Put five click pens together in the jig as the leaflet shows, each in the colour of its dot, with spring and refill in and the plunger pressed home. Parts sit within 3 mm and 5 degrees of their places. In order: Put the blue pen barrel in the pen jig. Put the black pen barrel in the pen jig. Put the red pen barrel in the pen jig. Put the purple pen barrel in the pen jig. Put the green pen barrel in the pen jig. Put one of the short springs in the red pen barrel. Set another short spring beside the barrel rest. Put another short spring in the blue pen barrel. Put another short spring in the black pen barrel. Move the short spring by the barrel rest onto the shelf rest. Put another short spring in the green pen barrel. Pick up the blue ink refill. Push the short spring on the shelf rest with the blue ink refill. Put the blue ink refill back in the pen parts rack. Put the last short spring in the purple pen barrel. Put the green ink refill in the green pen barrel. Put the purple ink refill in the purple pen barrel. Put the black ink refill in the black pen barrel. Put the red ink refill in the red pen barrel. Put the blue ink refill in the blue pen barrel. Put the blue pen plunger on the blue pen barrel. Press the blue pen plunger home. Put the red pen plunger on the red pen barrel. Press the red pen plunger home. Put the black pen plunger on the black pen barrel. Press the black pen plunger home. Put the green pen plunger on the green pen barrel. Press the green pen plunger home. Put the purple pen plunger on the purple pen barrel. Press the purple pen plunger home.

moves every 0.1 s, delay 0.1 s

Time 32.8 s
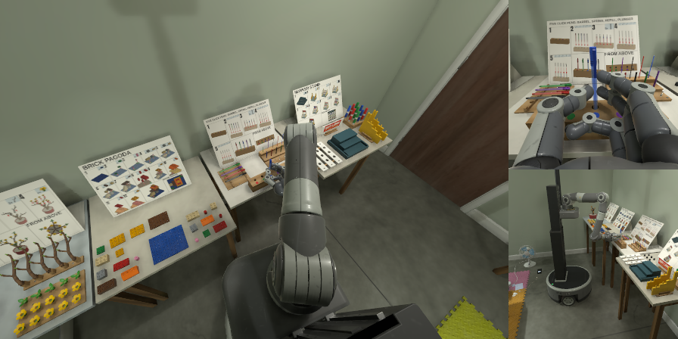C551 R523709417453503588588509547004t500489675i530514678m500516679r470475619e538611371 E480552

R500507500
R500506500
R499505500
hold
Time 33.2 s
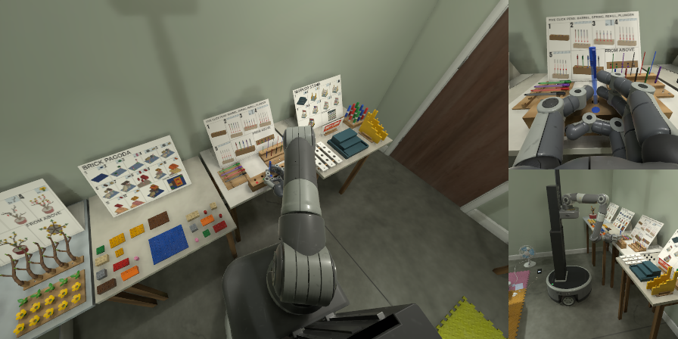C551 R523712417453503588588509547004t500489675i530514678m500516679r470475619e538614371 E480552

Ri500501500
hold
hold
Rt500505498r500501500
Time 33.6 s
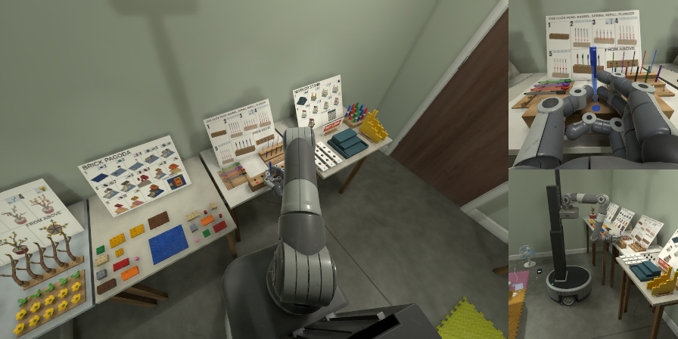C551 R523713416453503588588509547004t500489675i530515678m500516679r470475619e538615371 E480552

hold
Ri500499500
hold
hold
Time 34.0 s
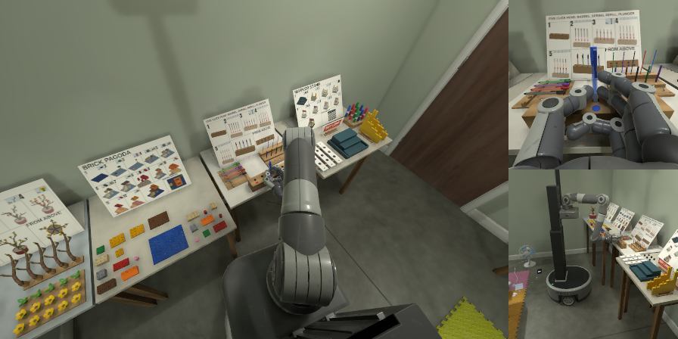C551 R523713416453504588588509547004t500489675i530515678m500516679r470475619e538614371 E480552

R500501500
R500503501
R499503501
R499502501
R500502501r500499501
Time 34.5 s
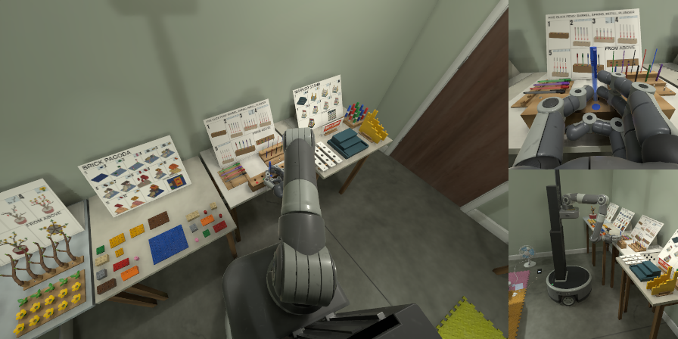C551 R523714417453504588588509547004t500489675i530515678m500516679r470475618e538615371 E480552

R500503500
Ri500498499
hold
Rr500500501
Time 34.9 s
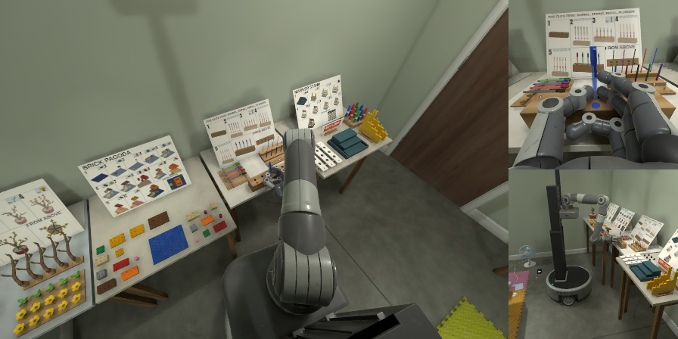C551 R523714417453503588588509547004t500489675i530515678m500516679r470474619e538616371 E480552

Rm500495498
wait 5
R499500500
R499499500
R499498501
R500498501
R500498501
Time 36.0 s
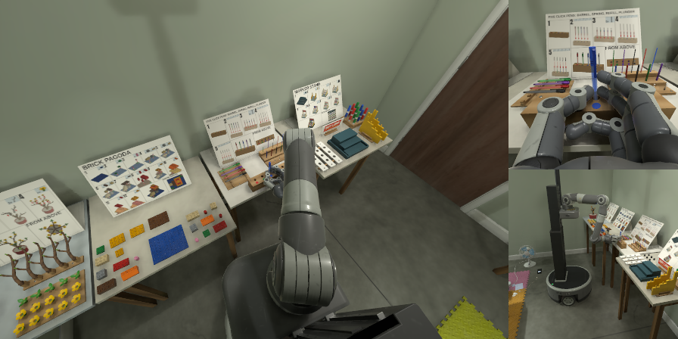C551 R522714416453504588588509547004t500489675i530514678m500517679r470474619e538616371 E480552

hold
hold
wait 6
R500501500
R500503500
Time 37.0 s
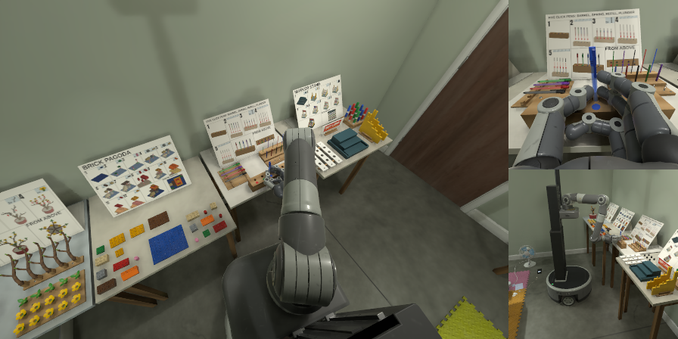C551 R523713417453504588588509547004t500489675i530514678m500517679r470474619e538615371 E480552

hold
Ri500500501r500501500
Rr500502500
hold
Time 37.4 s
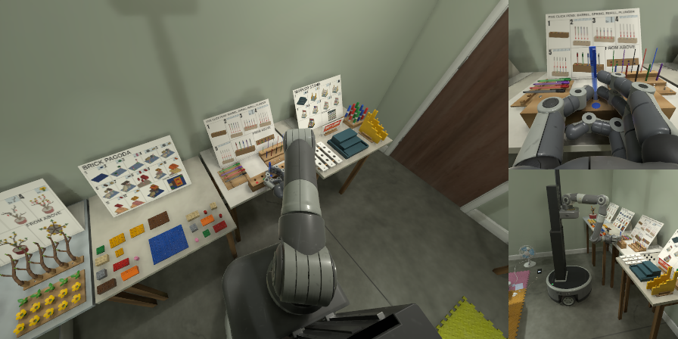C551 R523714416453503588588509547004t500489675i530515678m500517679r470474619e538616371 E480552

Rt500496500i500503500m500503500
Rr500501502
Rt500497499r500500502
Rt500496500i500502500
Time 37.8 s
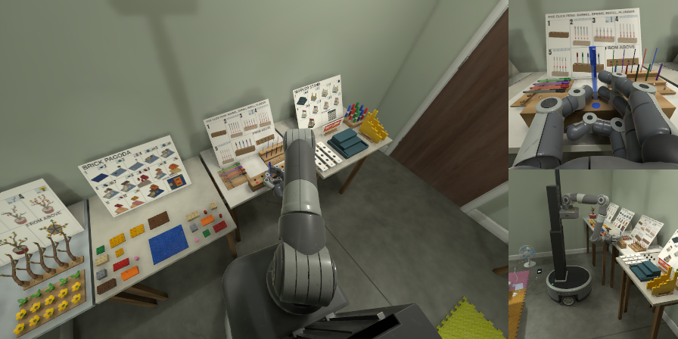C551 R523714416453504588588509547009t500487674i530517679m500519679r470476619e538616371 E480552

Rt500494501r500499501
Rt500495501m500499500r500498500
Rt500497501r500498499
hold
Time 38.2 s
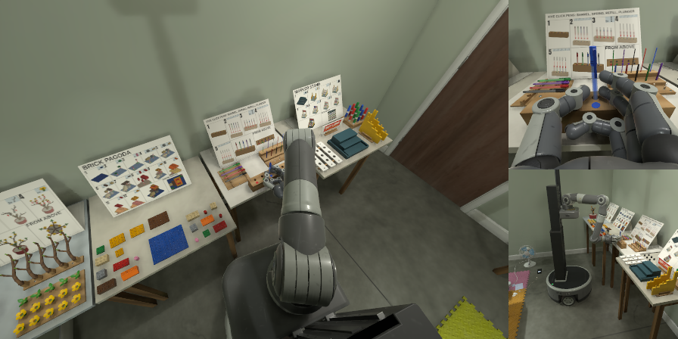C551 R523714416453504588588509547014t500482675i530518679m500519679r470474619e538616371 E480552

Rr500500499
Rr500501500
Rr500502500
hold
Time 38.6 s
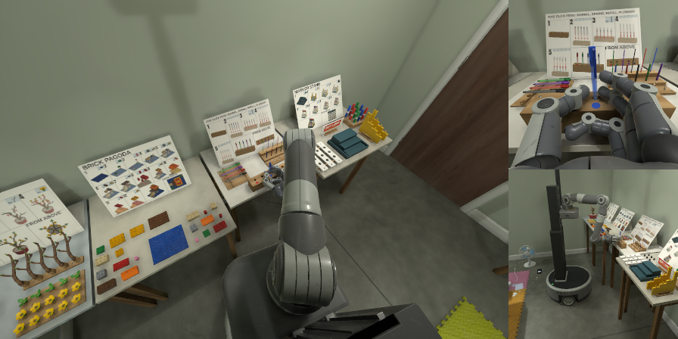C551 R523714416453504588588509547014t500481675i530518679m500519679r470474618e538616371 E480552

Rr500502501
R501500498r500501502
R506498491500499500500r500501503
R510495484i500501500m500501500r500500502
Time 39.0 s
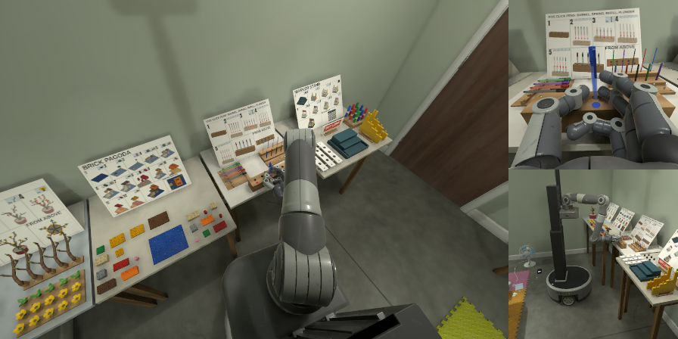C551 R523714416452504588588509547014t500481675i530518679m500519679r470476619e539616371 E480552

R509487479498501501500r500499500e520486496
R503479477495503501500i500502500r500499499
R495473479492505502500i500501499m500502499
R490472483490507503500
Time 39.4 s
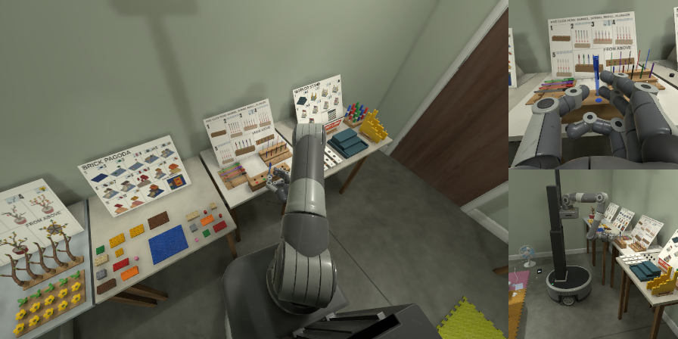C551 R526707407455508589589512544015t500481675i530520679m500520679r470475620e545609369 E480552

R486477487489508503500m500501499r500500499e478459496
R483483490488509503500i500501500e471462495
R481489494487509504500e468465493
R481493496487509504500
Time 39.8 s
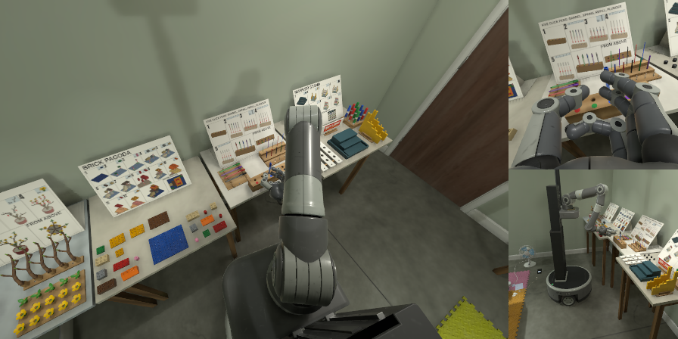C551 R520699401466522591593523529016t500481675i530520678m500521678r470475619e536592367 E480552

R479495499487509503500
R476495501487509503500
R475494502487509503500
R475494504486510503500e462459474
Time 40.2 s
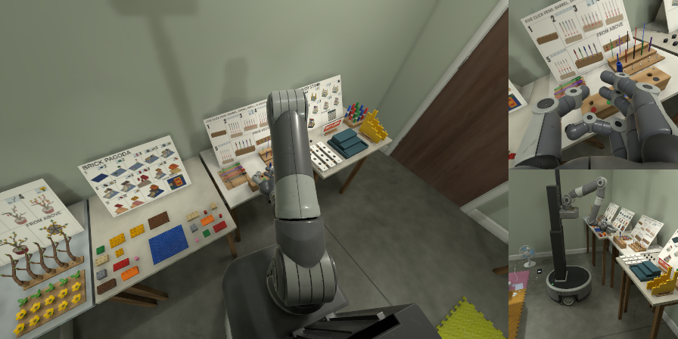C551 R512698401476536590594531513016t500481675i530521678m500521678r470475619e522577362 E480552

R474495506486510503500e464460470
R473496506486509503500
R474496507486509503500
R476496508486509502500
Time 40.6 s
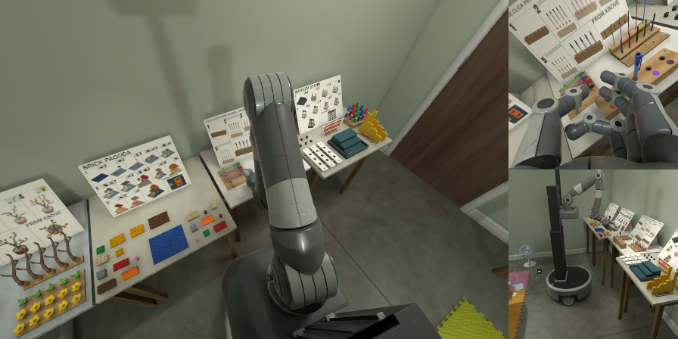C551 R500696403487555582592537490016t500481675i530521678m500521678r470475619e508561350 E480552

R478497508486509503500
R479497508486509503500
R483498508486510503500
R485499507486510503500
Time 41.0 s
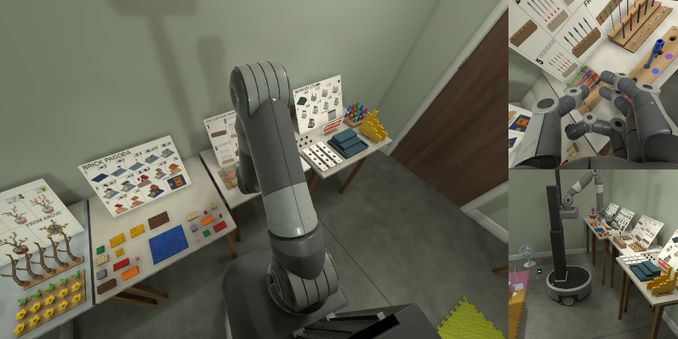C551 R490696406494570571588537470016t500481675i530521678m500521678r470475619e503551340 E480552

R487500507486509503500
R490501508486509503500
R491502508486509503500
R492504508486509503500
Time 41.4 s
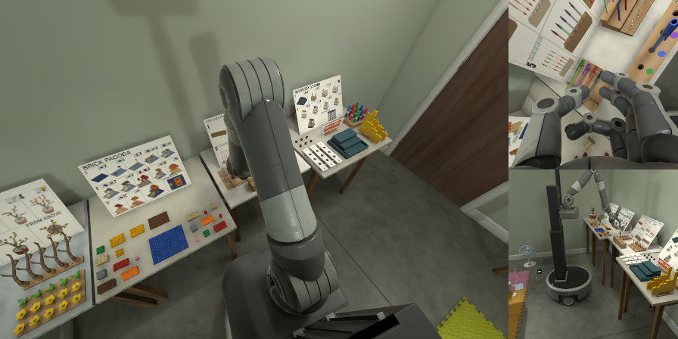C551 R485696409500583556580533451016t500481675i530521678m500521678r470475619e499547334 E480552

R492506508486509503500
R492508508486509504500
R492510509487509504500
R493511509487509503500
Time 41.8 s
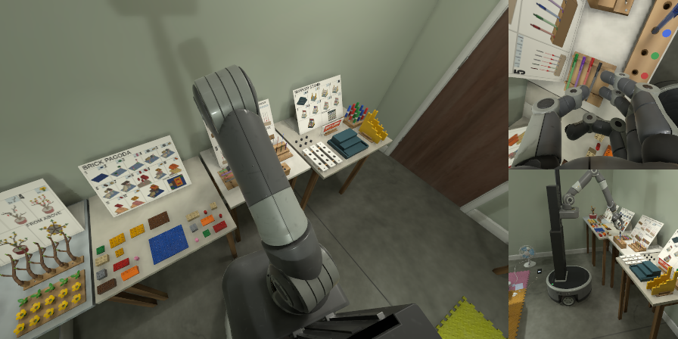C551 R482699412501593537571526434016t500481675i530521678m500521678r470475619e488551332 E480552

R493514509486509503500
R493517510487509503500
R495521511487509503500
R495523510488508503500
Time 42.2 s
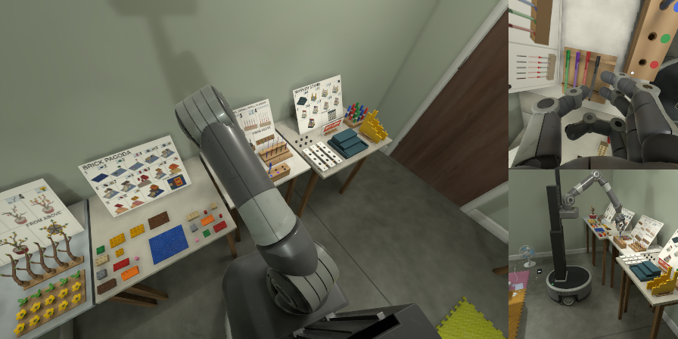C551 R478706415500598518560514421016t500481675i530521678m500521678r470475619e476562335 E480552

R497523507492506502500
R498521505495504501500e502520516
R498517503497502501500e504514512
R499512503499501501500e502510508
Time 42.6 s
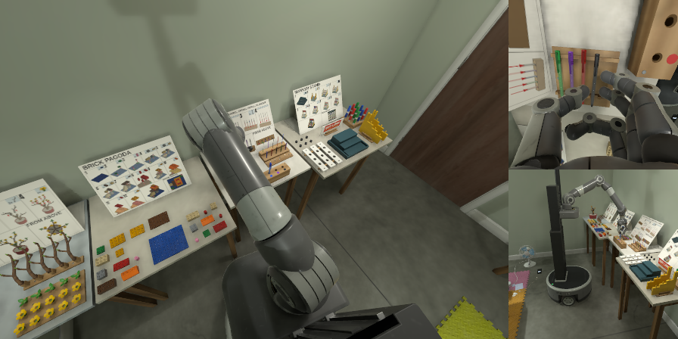C551 R477716418499600506553506415016t500481675i530521678m500521678r470475619e474575343 E480552

R500509501
R500506501500500501500
R500504500
hold
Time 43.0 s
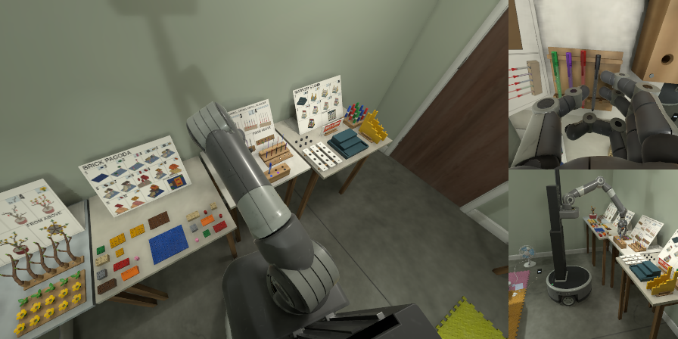C551 R476720419498600505552505415016t500481675i530521678m500521678r470475619e475578346 E480552

R500500500
hold
hold
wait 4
R501504499500501500500
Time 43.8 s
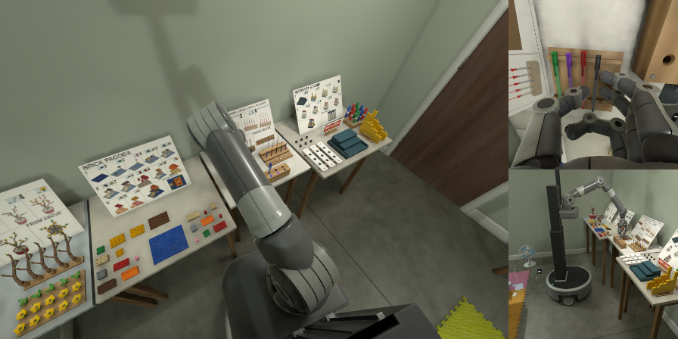C551 R476720419498600505552506415016t500481675i530521678m500521678r470475619e475578346 E480552

R501507499
R501510499
R500510499
R500508499
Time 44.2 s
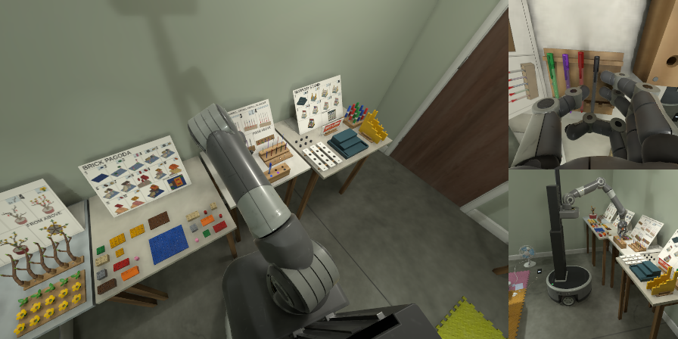C551 R477724418498600505551505414016t500481675i530521678m500521678r470475619e475580347 E480552

R500506499
R500505500
R499504500
hold
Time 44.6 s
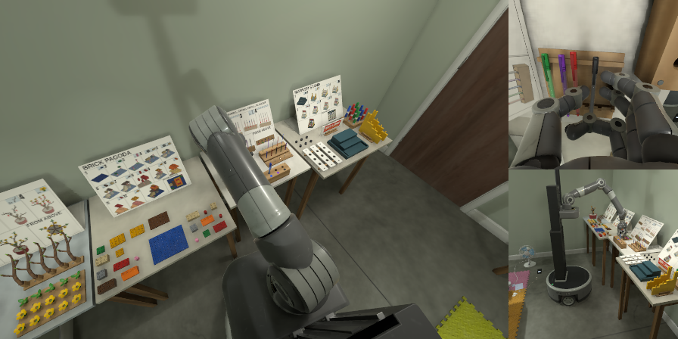C551 R477726418498600505551505414016t500481675i530521678m500521678r470475619e475582348 E480552

hold
hold
Rt500503501i500498500m500495499
hold
hold
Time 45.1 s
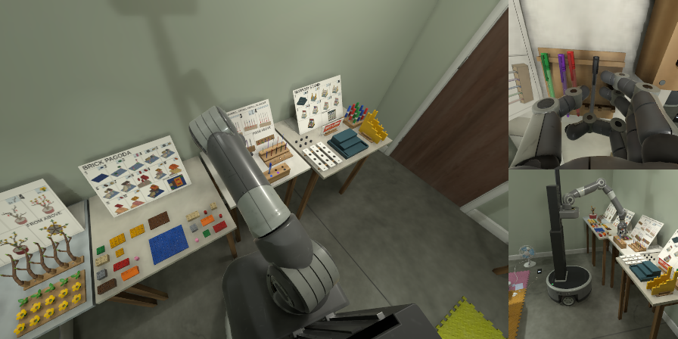C551 R477727418498600505551506414015t500482675i530520678m500520678r470475619e475583348 E480552

Rt500504500m500495499
Rm500495499
Rm500495499
Rt500504499m500495498
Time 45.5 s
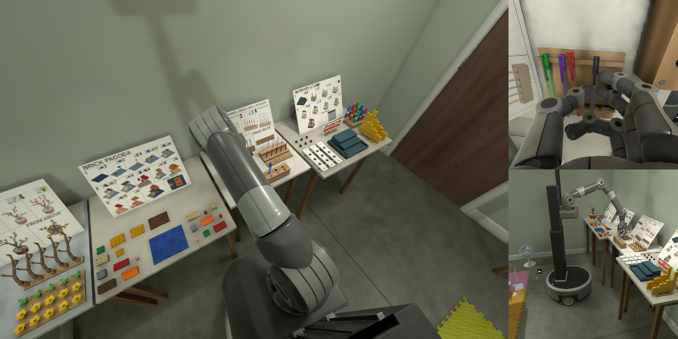C551 R477727418498600505551506414006t500485676i530519678m500515677r470475619e475583348 E480552

Rt500506499m500495498
hold
Rt500507498
Rt500507497
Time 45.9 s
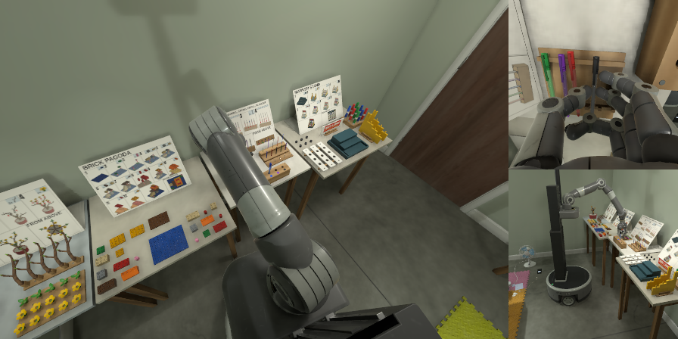C551 R477727418498600505551506414004t500486677i530519678m500514677r470475619e475582348 E480552

hold
hold
R500498500
R500495500
